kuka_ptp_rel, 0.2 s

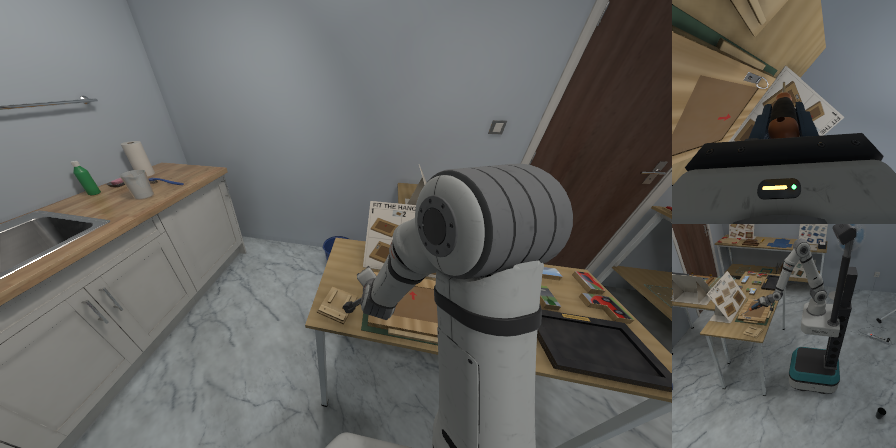R joints -23 19 141 27 -37 37, 550 139 960, 83 5 -56, 38 68 62, 32. Torso joints 480. Base. Camera 11 166 1531, 82 15 -55, 18 -98 0

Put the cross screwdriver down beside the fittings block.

PTP_REL {A1 -2.65, A2 3.23, A3 1.11, A4 2.23, A5 -7.55, A6 -2.75}
GRIP(0.6)
